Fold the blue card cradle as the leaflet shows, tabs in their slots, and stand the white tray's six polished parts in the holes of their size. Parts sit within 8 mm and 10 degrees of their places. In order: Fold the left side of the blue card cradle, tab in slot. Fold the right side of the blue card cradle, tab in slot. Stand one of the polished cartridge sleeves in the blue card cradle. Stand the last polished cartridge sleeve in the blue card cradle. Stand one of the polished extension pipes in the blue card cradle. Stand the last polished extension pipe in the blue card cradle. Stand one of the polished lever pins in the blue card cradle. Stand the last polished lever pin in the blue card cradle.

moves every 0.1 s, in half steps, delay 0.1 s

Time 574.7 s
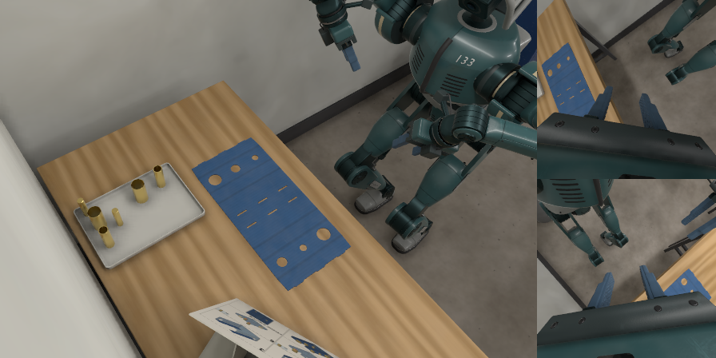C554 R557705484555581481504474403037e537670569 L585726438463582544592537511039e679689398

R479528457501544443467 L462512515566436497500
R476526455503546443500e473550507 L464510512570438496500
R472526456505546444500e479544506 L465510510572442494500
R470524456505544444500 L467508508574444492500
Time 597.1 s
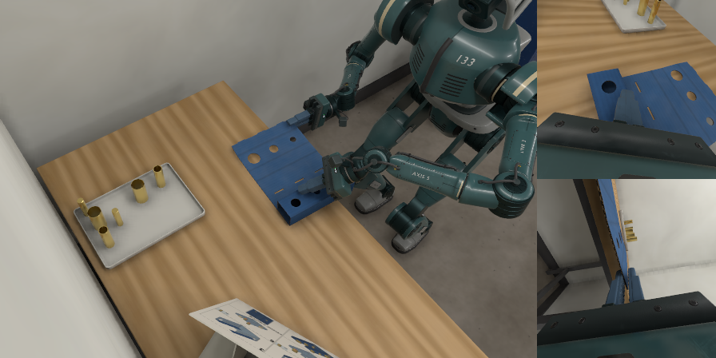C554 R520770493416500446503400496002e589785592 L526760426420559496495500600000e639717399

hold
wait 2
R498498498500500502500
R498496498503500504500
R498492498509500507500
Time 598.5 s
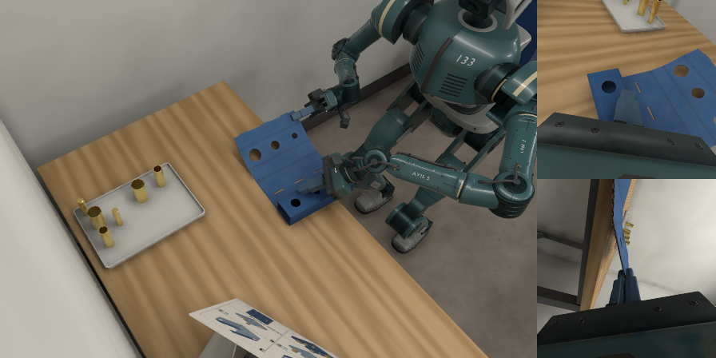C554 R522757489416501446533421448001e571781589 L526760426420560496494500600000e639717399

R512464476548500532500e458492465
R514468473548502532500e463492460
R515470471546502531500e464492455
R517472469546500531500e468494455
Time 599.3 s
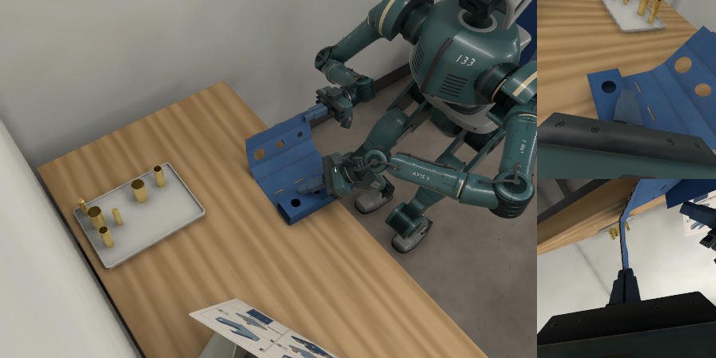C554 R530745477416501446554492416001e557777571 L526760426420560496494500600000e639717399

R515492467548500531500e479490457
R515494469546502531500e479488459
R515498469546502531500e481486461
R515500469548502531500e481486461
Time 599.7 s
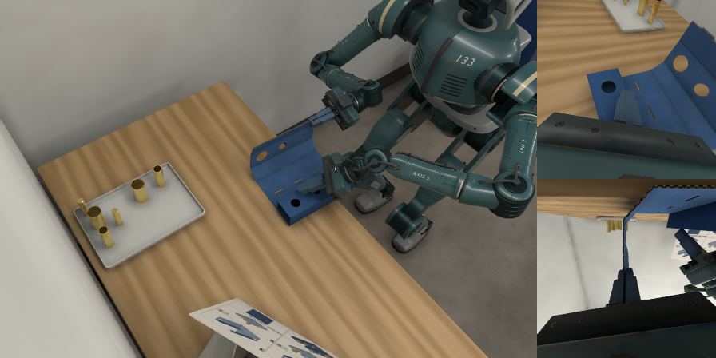C554 R534744471416500446551533421001e552775562 L526760426420559496494500600000e639717399

R515502471548502531500
R513506471548502531500
R511508472550502532500
R512510474550502532500
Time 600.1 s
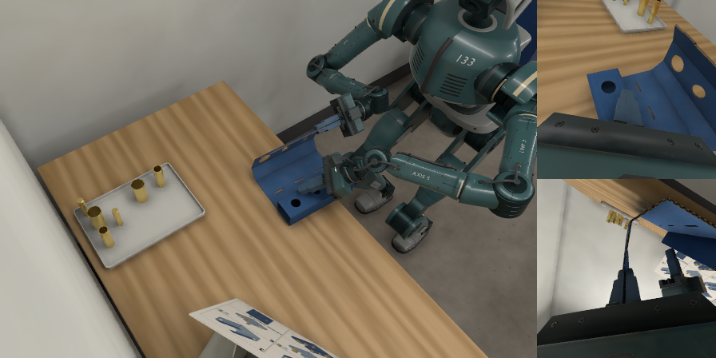C554 R538744465416500446539569439001e549772555 L526760426420559496494500600000e639717399

R510514474548502531500e485482468
R508514476548502531500e483480470
R508516476548502531500e487480472
R507516479548502531500e489482473
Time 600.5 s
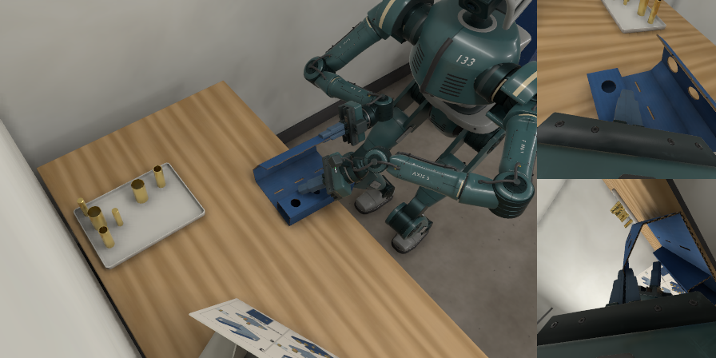C554 R541747460416500446521592468001e546768549 L526760427420560496494500600000e639717399

R505518481548502531500e490482475
R503518481548502531500e490482477
R503520483550502530500e490482479
R504520485550502530500e491484481
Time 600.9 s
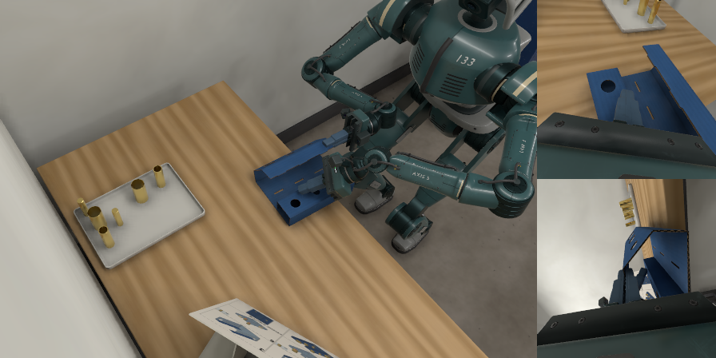C554 R543750456416500446499600502001e544764545 L526760427420560496494500600000e638717399

R502520488548502531500e489482484
R500520490548502531500e487480486
R499520492548502532500e487480486
R497520492548500532500e488480488
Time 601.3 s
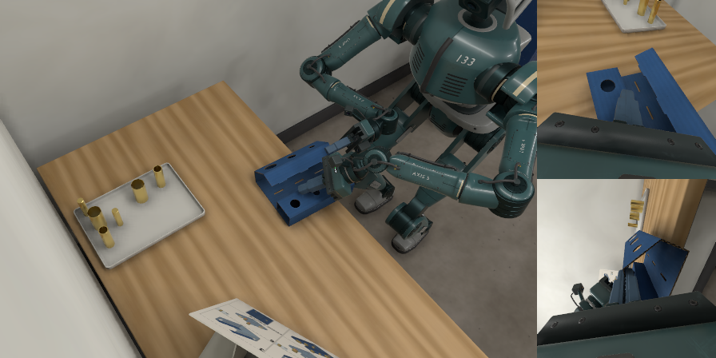C554 R544754455416500446477590536001e542760542 L526760427420560496494500600000e638717399

R497518494548502531500e488480488
R495518497548502531500
R495518497548500531500
R493518497548500531500
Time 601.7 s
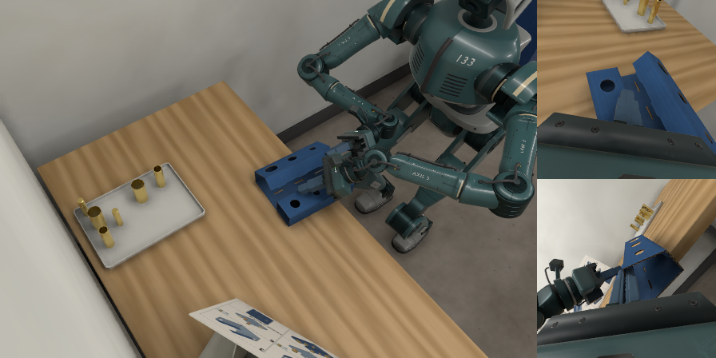C554 R545758454416500446459565564001e540756539 L526760427420560496494500600000e638717399

R493520497548500532500
R494522499548502532500
R494522499548502531500e490476488
R492522501543500529500
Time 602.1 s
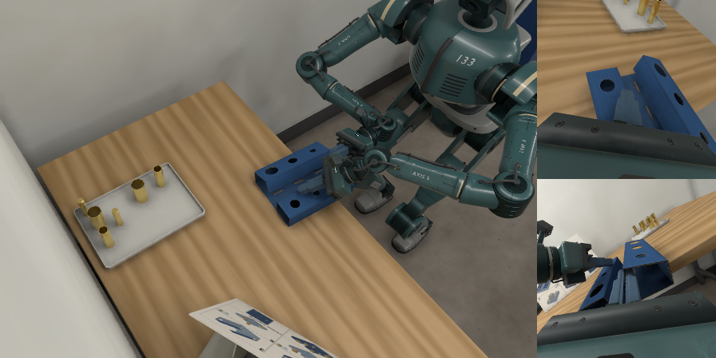C554 R544761454416500446449529581001e538752537 L526760427420560496494500600000e638717399

R492520501537500524500
R494516499525502516500
hold
R495506497502500502500
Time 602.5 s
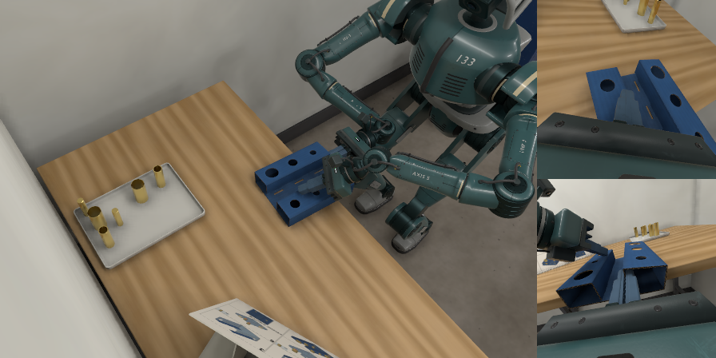C554 R544764455416500446446502584001e537750536 L526760427420560496494500600000e638717399

hold
hold
R499506492502500502500
R502508488
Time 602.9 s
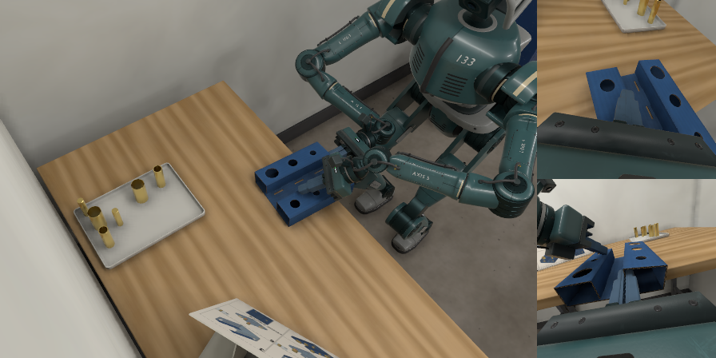C554 R544765455416500446446501584001e537750536 L526760427420560496494500600000e638717399

R502508488
R500508490
R499508494
R497510494
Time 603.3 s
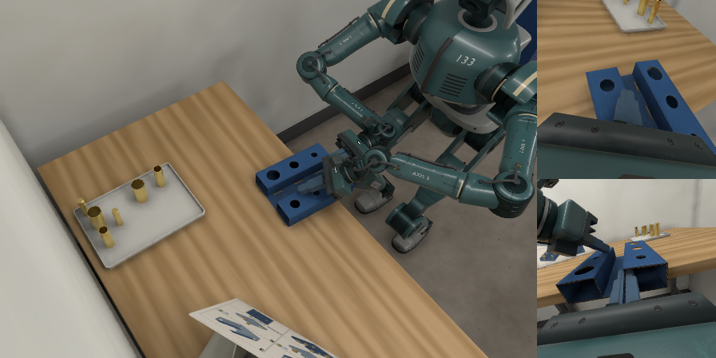C554 R545766453416500446446500584001e538750535 L526760427420560496494500600000e638717399

R497516496
R495518497
hold
R495514497
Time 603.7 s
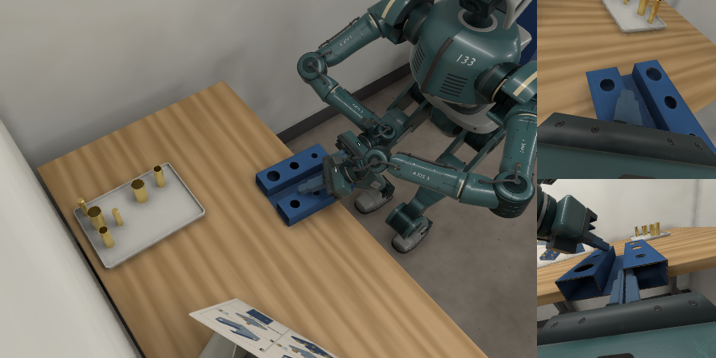C554 R545767453416499446446500584001e538751535 L527760427420560496494500600000e639717399

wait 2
R495510497 L502510498501500494540
R495506497 L502494498
L498464502
R496504499 L498432512
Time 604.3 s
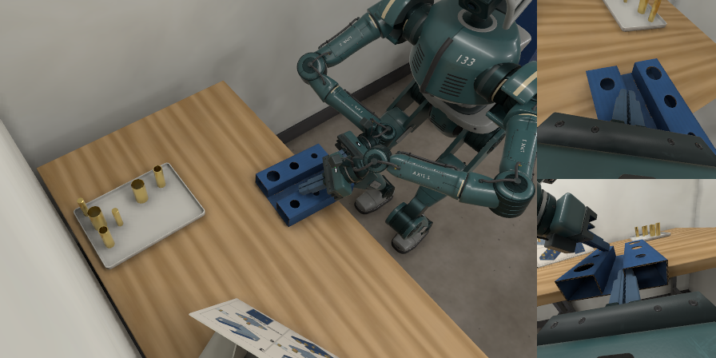C554 R545767453416499446446500584001e538751534 L527759426421562496494500600011e638715399

R487504492 L502428536501492492500
R472504480 L508440558502484486500
R457506471 L508450574501480484500
R452506466 L509458578501480484500
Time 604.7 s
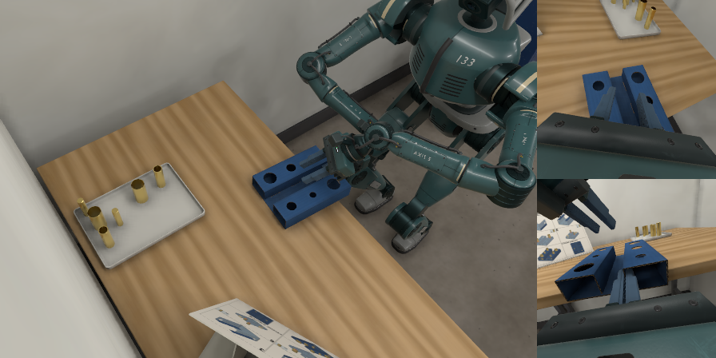C554 R541767450416499446446500584001e538750534 L527744435426566491487499599040e631705404

R447506462e495484493 L509464576501482484500
R449506462 L509466567502484486500
R456506467 L507474552502486489500
R465506475 L504484536501490492500
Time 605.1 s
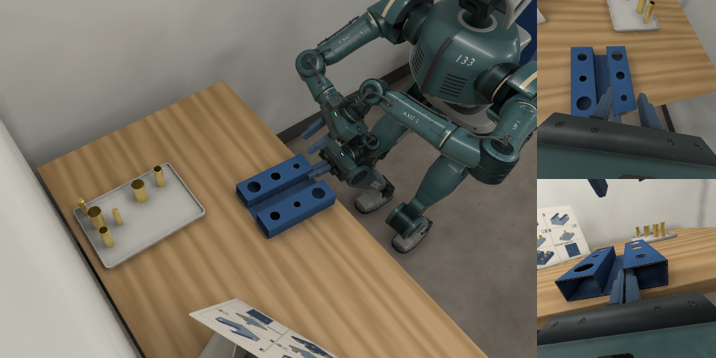C554 R530767442416499447447500584001e537747533 L529736451435574482474500597040e621697412

R481506485 L503494518
hold
hold
R500506500
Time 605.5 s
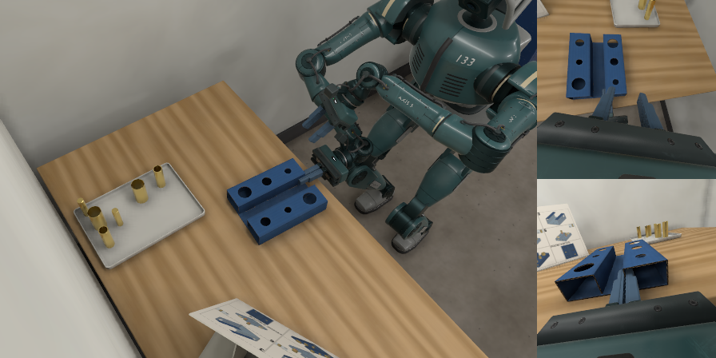C554 R526767439416499446446500584001e537746532 L530735454438576480471501596040e619696414

hold
hold
L498502498
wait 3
R502504500500500500521
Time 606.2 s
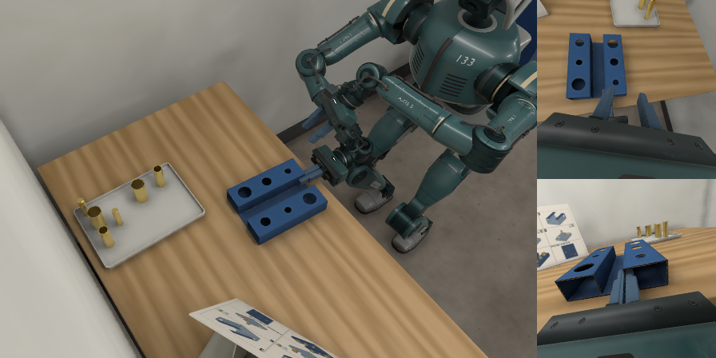C554 R526767439416499446446500584001e537746532 L530735454438576481471501596040e619696414

R502502500
R502498500
hold
R505500503
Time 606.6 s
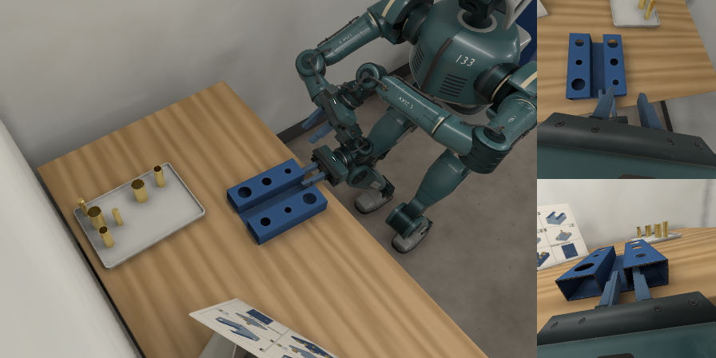C554 R527767439416499446446500584022e537746532 L530735454438576481471501596040e619696414

R509500505
R516500510
R525500518
R539502530502498498500
